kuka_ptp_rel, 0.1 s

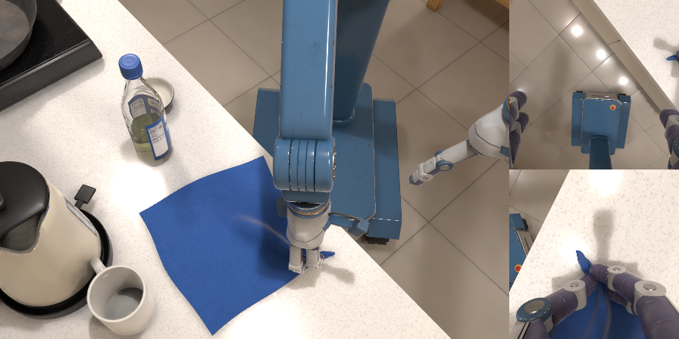R joints 122 -9 68 19 -47 10, 674 -108 20, 10 17 -98, 97 -24 6, 1, tips 0 -6 146, 12 4 148, -12 20 146. L joints 142 -17 68 14 -72 97, 618 87 189, 0 0 -100, 1 -100 0, 126, tips 0 75 145, 12 -74 147, -12 -74 147. Torso joints 727. Camera 967 -190 765, -50 -3 -86, -9 100 2

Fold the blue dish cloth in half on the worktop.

R: PTP_REL {A1 0.11, A2 -0.03, A3 0.16, A4 0.05, A5 0.07, A6 -0.03}
R: GRIP(0.0)
R: SET_thumb({thumb_x 0.0, thumb_y 11.8, thumb_z -7.7})
R: SET_index({index_x 0.0, index_y -9.9, index_z -5.9})
R: SET_middle({middle_x 0.0, middle_y -9.9, middle_z -3.9})
L: PTP_REL {A1 0.12, A2 -0.02, A3 0.16, A4 0.04, A5 0.06, A6 -0.04}
